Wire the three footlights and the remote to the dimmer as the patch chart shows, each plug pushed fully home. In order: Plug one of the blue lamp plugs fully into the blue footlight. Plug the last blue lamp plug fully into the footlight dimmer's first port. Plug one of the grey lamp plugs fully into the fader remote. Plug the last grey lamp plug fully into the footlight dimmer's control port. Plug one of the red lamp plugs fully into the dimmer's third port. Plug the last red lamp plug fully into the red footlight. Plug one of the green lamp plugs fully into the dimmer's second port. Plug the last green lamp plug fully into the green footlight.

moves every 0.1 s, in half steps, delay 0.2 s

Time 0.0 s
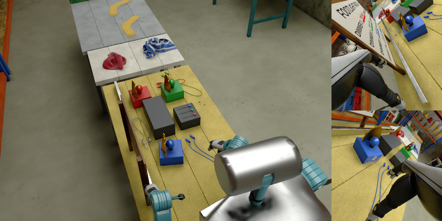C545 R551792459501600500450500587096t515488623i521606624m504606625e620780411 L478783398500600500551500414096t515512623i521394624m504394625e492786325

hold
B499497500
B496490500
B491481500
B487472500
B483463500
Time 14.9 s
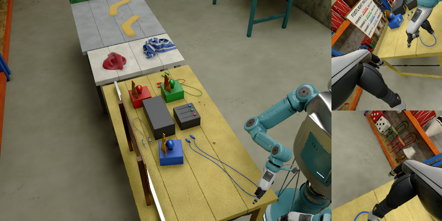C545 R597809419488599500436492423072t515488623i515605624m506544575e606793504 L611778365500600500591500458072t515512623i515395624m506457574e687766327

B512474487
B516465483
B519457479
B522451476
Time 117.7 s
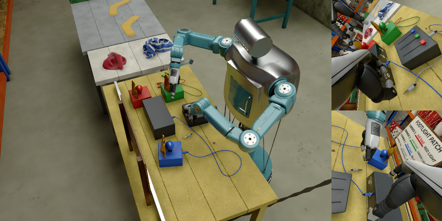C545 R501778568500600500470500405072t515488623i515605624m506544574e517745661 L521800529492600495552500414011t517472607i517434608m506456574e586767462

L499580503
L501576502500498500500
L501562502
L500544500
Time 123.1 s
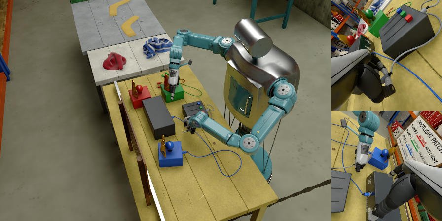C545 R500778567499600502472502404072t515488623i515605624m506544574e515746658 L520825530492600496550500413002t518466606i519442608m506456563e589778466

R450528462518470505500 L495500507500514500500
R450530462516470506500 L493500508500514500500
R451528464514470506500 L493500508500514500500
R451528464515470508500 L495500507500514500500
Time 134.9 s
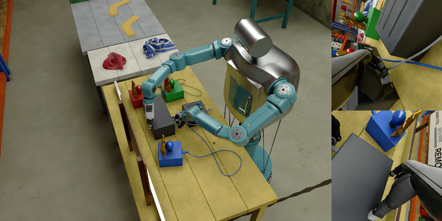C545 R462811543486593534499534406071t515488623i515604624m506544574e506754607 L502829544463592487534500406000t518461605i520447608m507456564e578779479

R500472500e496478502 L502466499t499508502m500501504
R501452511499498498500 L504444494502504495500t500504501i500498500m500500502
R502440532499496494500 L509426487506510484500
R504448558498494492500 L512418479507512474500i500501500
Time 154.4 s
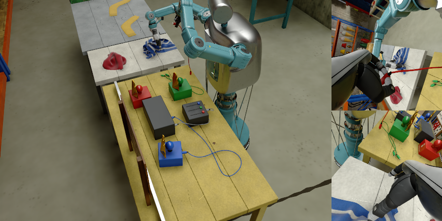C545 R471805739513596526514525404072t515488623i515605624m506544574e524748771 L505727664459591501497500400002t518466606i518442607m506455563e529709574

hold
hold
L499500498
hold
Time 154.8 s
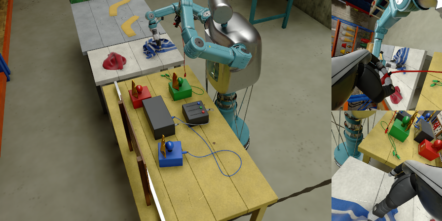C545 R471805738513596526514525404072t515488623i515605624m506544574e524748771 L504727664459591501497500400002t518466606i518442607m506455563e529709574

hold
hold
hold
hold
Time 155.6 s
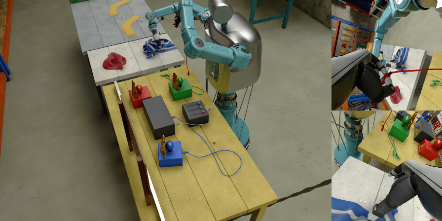C545 R471805738513596526514525404072t515488623i515605624m506544574e524748771 L504727664459591501497500400002t518466606i518442607m506455563e529709574

hold
hold
hold
hold
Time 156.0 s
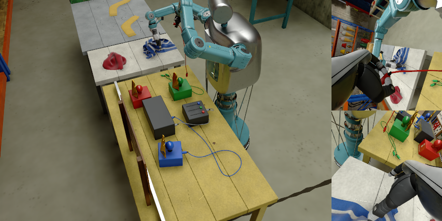C545 R471805738513596526514525404072t515488623i515605624m506544574e524748771 L504727664459591501497500400002t518466606i518442607m506455563e529709574

hold
hold
hold
hold
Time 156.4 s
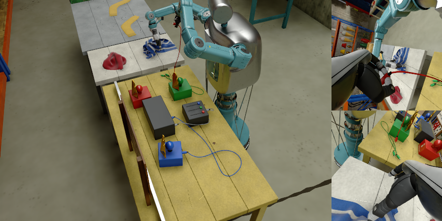C545 R471805738513596526514525404072t515488623i515605624m506544574e524748771 L504727664459591501497500400002t518466606i518442607m506455563e529709574

hold
hold
hold
hold
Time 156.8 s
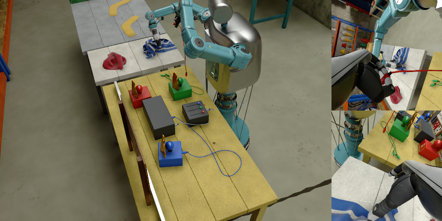C545 R471805738513596526514525404072t515488623i515605624m506544574e524748771 L504727664459591501497500400002t518466606i518442607m506455563e529709574

hold
hold
hold
hold
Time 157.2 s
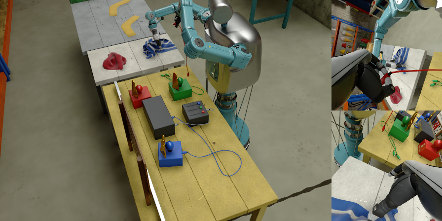C545 R471805738513596526514525404072t515488623i515605624m506544574e524748771 L504727664459591501497500400002t518466606i518442607m506455563e529709574

hold
hold
hold
hold
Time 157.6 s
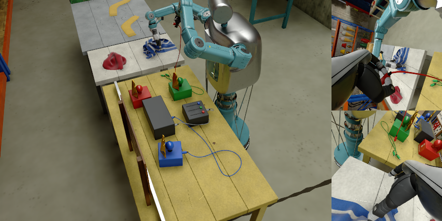C545 R471805738513596526514525404072t515488623i515605624m506544574e524748771 L504727664459591501497500400002t518466606i518442607m506455563e529709574

hold
hold
hold
hold
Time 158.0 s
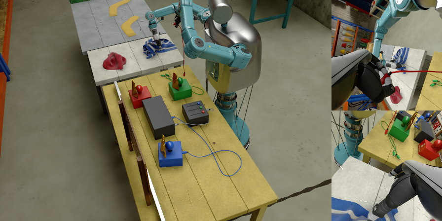C545 R471805738513596526514525404072t515488623i515605624m506544574e524748771 L504727664459591501497500400002t518466606i518442607m506455563e529709574

hold
hold
hold
Lt502493497i502508495
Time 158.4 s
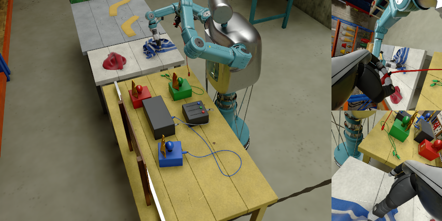C545 R471805738513596526514525404072t515488623i515605624m506544574e524748771 L504727664459591501497500400002t518466606i518442607m506455563e529709574

hold
hold
hold
hold
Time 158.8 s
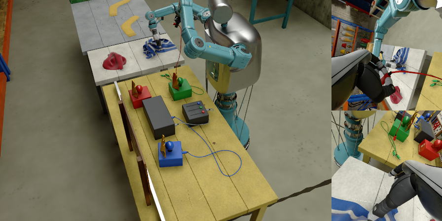C545 R471805738513596526514525404072t515488623i515605624m506544574e524748771 L504727664459591501497500400002t519466606i519442607m506455563e529709574

hold
hold
hold
hold
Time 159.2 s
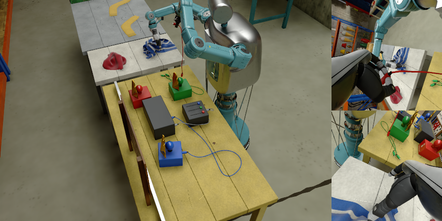C545 R471805738513596526514525404072t515488623i515605624m506544574e524748771 L504727664459591501497500400002t519466606i519443607m506455563e529709574

hold
hold
hold
hold
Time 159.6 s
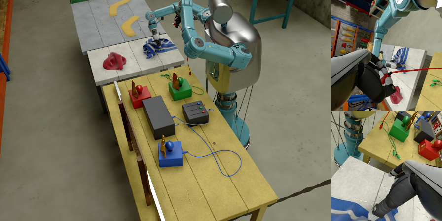C545 R471805738513596526514525404072t515488623i515605624m506544574e524748771 L504727664459591501497500400002t519466606i519443607m506455563e529709574

hold
hold
hold
hold
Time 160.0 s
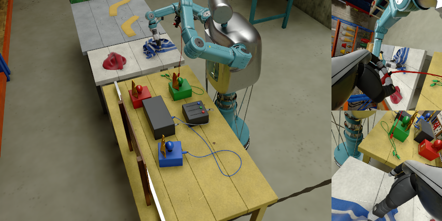C545 R471805738513596526514525404072t515488623i515605624m506544574e524748771 L504727664459591501497500400002t519466606i519443607m506455563e529709574

Li501507497
hold
hold
L488500497500502500500
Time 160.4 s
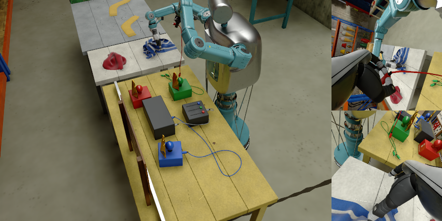C545 R471805738513596526514525404072t515488623i515605624m506544574e524748771 L504727664459591501497500400002t519466606i519442607m506455563e529709574

L469500495501502502500
L451502495502502504500
L439502494500502504500e493510508
L433502495500504504500e493510512
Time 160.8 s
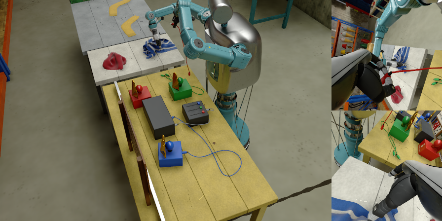C545 R471805738513596526514525404072t515488623i515605624m506544574e524748771 L500727663458591502496501400002t519466606i520442607m506455563e528710574

L433502495500504504500e492514515
L433506495500504504500e490514520
L434504497501502506500e493506521
L436504496501502506500e500494518
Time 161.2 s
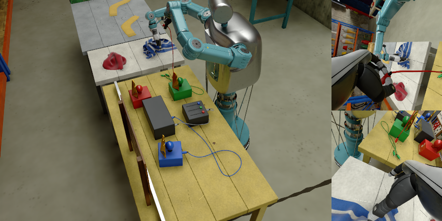C545 R471805738513596526514525404072t515488623i515605624m506544574e524748771 L485728662456590503493500400002t519466606i520442607m506455563e526713577

L435502494500504504500e505484520
R495490489498504501500 L435502494500504504500e504484527
R485480474495510503500 L434504497503502505500e501488533
R479470461493514504500 L437508493502502504500e499494538
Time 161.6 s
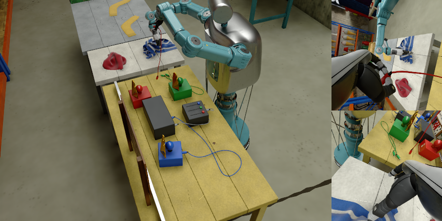C545 R471805738513596526514524404072t515488623i515605624m506544574e524748771 L471729661453588505490500400002t519466606i520442607m506455563e526712581

R474464457493516504500 L442512491500502504500e497500539
R474464457492518506500 L462526490498502501500e497506521
R477464458492518506500 L485540492499502498500e495512494
R479462457492516506500 L501548488499500494500e494516478
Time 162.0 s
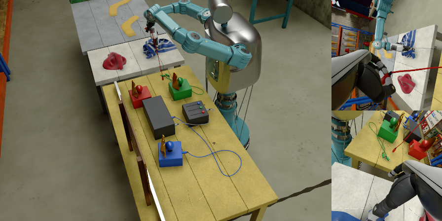C545 R466799730513597520502520402072t515488623i515605624m506544574e521748770 L458731660451587506488501401002t519466606i520443607m506455563e526711589

R479464457492516506500 L506552484500496491500
R477462458492518506500 L510554475499492485500
R476462456492518506500 L519554466499490480500
R476462456494516505500 L525554459498488477500
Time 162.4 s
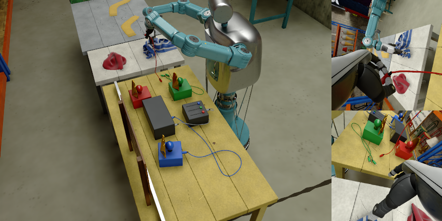C545 R461790720510599513489514402072t515488623i515605624m506544574e519747768 L458742657456590505490501401002t519466606i520443607m506455563e524715586

R475464459495516507500 L523554455499486476500
R475466459493518508500 L524556457499486476500
R478464460493518508500 L526560458499490476500
R480464459495518507500 L529562464500492478500
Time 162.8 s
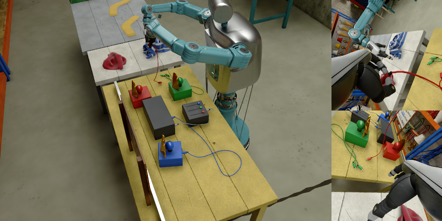C545 R456782711507600507476509403072t515488623i515605624m506544574e516746766 L463754648472596501499501400002t519466606i520443607m506455563e524719577

R480464459495518507500 L531564467499494480500
R482466458495516507500 L528562471500496482500
R484470463495514509500 L525556474501498484500e506526471
R489482477496510506500 L521544479501500488500
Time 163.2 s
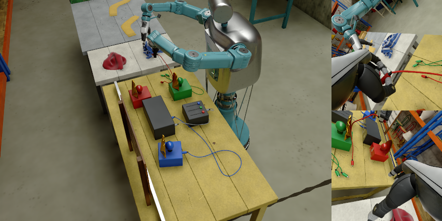C545 R451775702503600502463503407072t515488623i515605624m506544574e513746763 L470768640487599499505500400002t519466606i520443607m506455563e524726568

R496494491 L516532483500500491500
L510520488
hold
R500500500 L502502499499500498500
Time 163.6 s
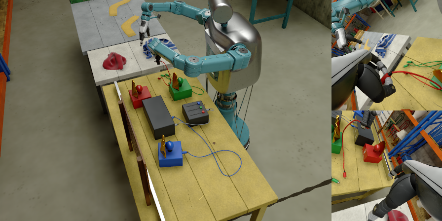C545 R449771697499600500457500410072t515488623i515605624m506544574e511745761 L475776636495600500506500400002t519466606i520443607m506455563e526731562

L500500500
hold
hold
hold
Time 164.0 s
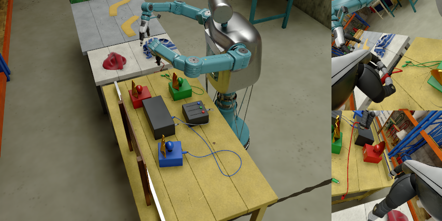C545 R449771697499600500457500410072t515488623i515605624m506544574e511745761 L475777635496600500506500400002t519466606i520443607m506455563e526732562

hold
hold
B500503503
B500514513
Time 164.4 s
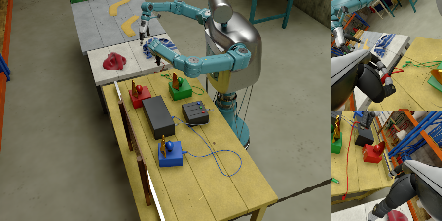C545 R449771697499600500457500410072t515488623i515605624m506544574e511745761 L475777635496600500506500400002t519466606i520443607m506455563e526732562

Lt501492496 B500529527
B500542539
B500548544
B500544541
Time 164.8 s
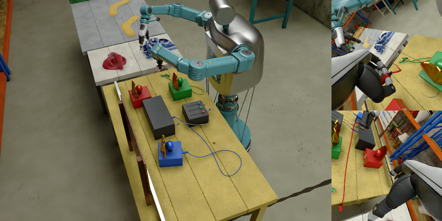C545 R449772681499600499463499407072t515488623i515605624m506544574e508745752 L479777621496600499512500401002t519466606i520443607m506455563e531732553

B500532531
B500516516
hold
hold
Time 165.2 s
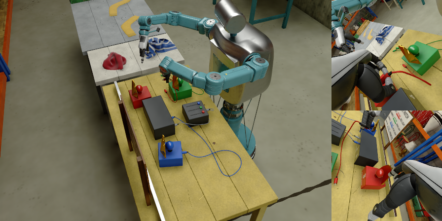C545 R453771646499600500473500404072t515488623i515605624m506544574e502745722 L489777590496600500523501403002t519466606i520443607m506455563e549732528

hold
hold
hold
hold
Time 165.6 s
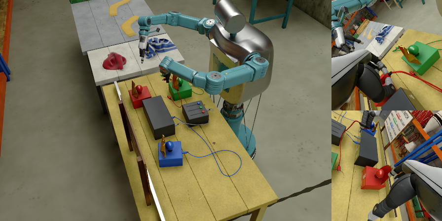C545 R452772648499600500473500404072t515488623i515605624m506544574e502745721 L488777591496600499523500403002t519466606i520443607m506455563e550732527

hold
hold
hold
hold
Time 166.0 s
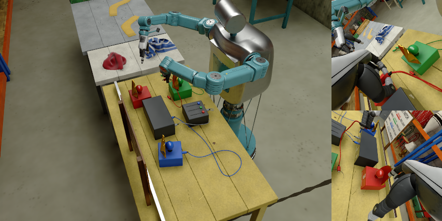C545 R452771647499600500473500404072t515488623i515605624m506544574e502745721 L488777591496600499523500403002t519466606i520443607m506455563e550732527

hold
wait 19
R498500470505498502500 L502524499
R496502437511494504500 L502548499t502492495i500506497
R490502407515492504500 L502570499501498497500
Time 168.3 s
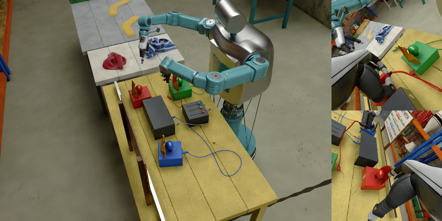C545 R452771647499600500473500404072t515488623i515605624m506544574e502745721 L488777591496600499523500403002t519466606i520443607m506455563e550732527

R489502390518492505500 L503578501
R490502385519490506500 L504582500501500497500e500538500
R490504385520488508500 L503582496501500497500
R491516386522488509500 L501582497
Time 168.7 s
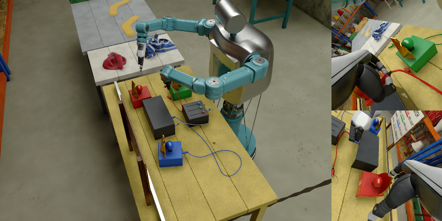C545 R450772627496599512479511403072t515488623i515605624m506544574e492745704 L489793591498600499524500403002t520465605i518442607m506455563e550739526

R490532389523486511500 L502580499499498498500
R490550398524484513500 L503576501
R491566413526482512500 L501572502e498538510
R492582428526482512500e516508396 L500566500500500500500t500493497e499532512
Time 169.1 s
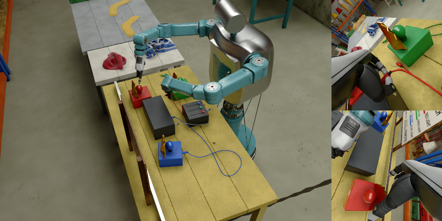C545 R448776603488595528488526404072t515488623i515605624m506544574e487742677 L489810590500600499524499403002t520465605i518442607m506455563e550749527

R493590439524482513500 L497558499
R493578454519486511500 L497548499
R497562470512490507500 L500542500
R497534486507494505500 L499524503
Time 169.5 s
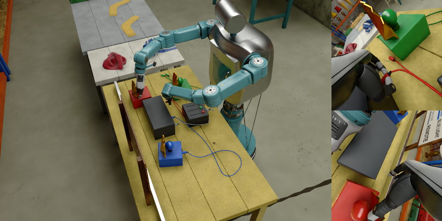C545 R446793588476587543497543410072t515488623i515605624m506544574e490743653 L489824590500600499524500403002t520465605i518442607m506455563e550757530

L499508503
R500502500498498501500 L500500500
hold
hold
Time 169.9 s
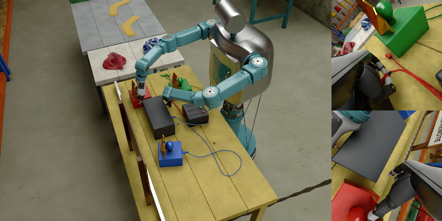C545 R445799586472584546499548412072t515488623i515605624m506544574e493746644 L489828591500600499524500403002t520465605i518442607m506455563e550760532

hold
hold
hold
L499498503
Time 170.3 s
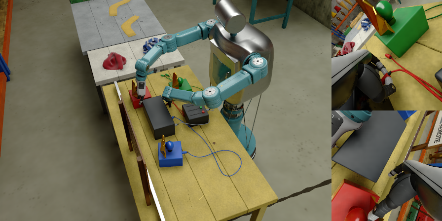C545 R445799586472585545499547412072t515488623i515605624m506544574e493747645 L489828591500600499524499403002t520465605i518442607m506455563e550760532

hold
hold
hold
hold
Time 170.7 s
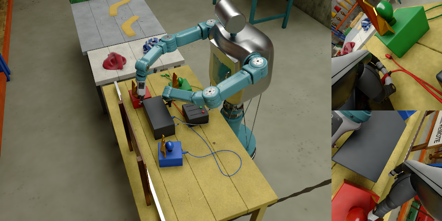C545 R445799586472585545499547412072t515488623i515605624m506544574e493747645 L489828591500600499524499403002t520465605i518442607m506455563e550760532

hold
hold
hold
hold
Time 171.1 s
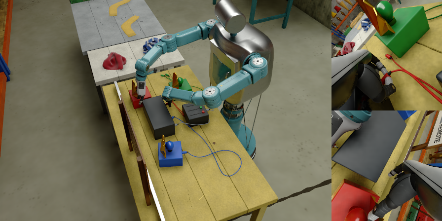C545 R445799586472585545499547412072t515488623i515605624m506544574e493747645 L489828591500600499524499403002t520465605i518442607m506455563e550760532

hold
hold
hold
Lt499493497i501507496
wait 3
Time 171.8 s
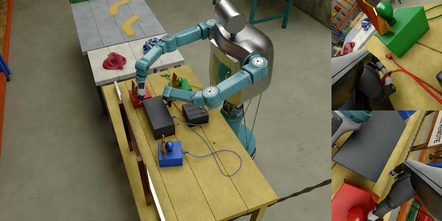C545 R445799586472585545499547412072t515488623i515605624m506544574e493747645 L489828591500600499524499403002t519465606i518442607m506455563e550760532

hold
hold
hold
hold
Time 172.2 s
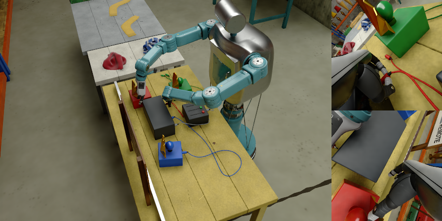C545 R445799586472585545499547412072t515488623i515605624m506544574e493747645 L489828591500600499524499403002t518465606i518442607m506455563e550760532

hold
hold
hold
hold
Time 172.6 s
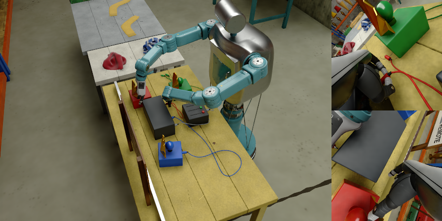C545 R445799586472585545499547412072t515488623i515605624m506544574e493747645 L489828591500600499524499403002t518465606i518442607m506455563e550760532

hold
hold
hold
hold
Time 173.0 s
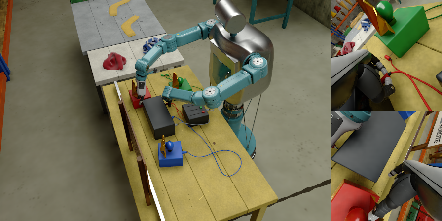C545 R445799586472585545499547412072t515488623i515605624m506544574e493747645 L489828591500600499524499403002t518465606i518442607m506455563e550760532

hold
hold
hold
R501514502 L502502499500496504500
